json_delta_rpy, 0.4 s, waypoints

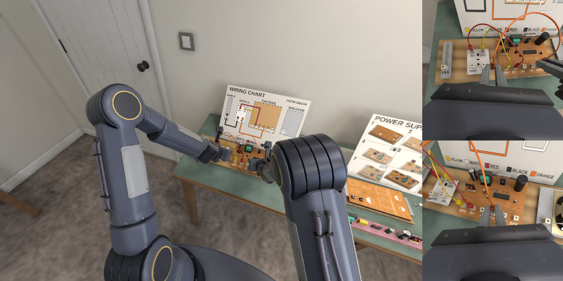R 582 9 81, 67 22 -71, 32 -95 0, 11. L 563 163 115, 70 -11 -71, -16 -99 0, 11. Base. Camera 49 30 734, 65 25 -72, 36 -93 0

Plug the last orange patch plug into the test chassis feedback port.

{"right": {"position": {"x": -0.9, "y": -0.2, "z": -1.8}, "rotation": {"roll": 0.0, "pitch": 0.0, "yaw": -0.2}, "grip": 0.00}, "left": {"position": {"x": 0.3, "y": 0.2, "z": -3.0}, "rotation": {"roll": 0.0, "pitch": 0.0, "yaw": 1.0}, "grip": 0.00}, "base": {"forward": 0.0, "left": 0.2, "turn_left": 0.0}}
